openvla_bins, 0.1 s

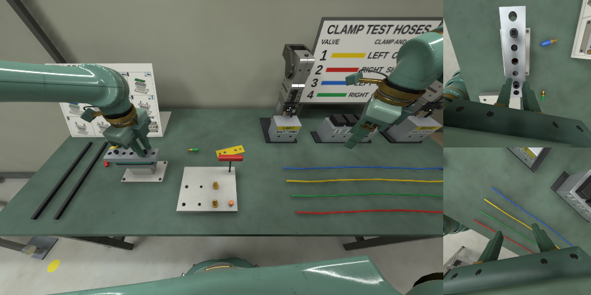R 371 -31 416, 1 64 77, 65 -59 48, 61. L -245 7 466, -1 64 77, 26 -74 62, 22. Base. Camera 502, 0 -64 -77

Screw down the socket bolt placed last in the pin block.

128 128 128 128 128 128 141 128 128 128 128 127 127 0 128 128 128
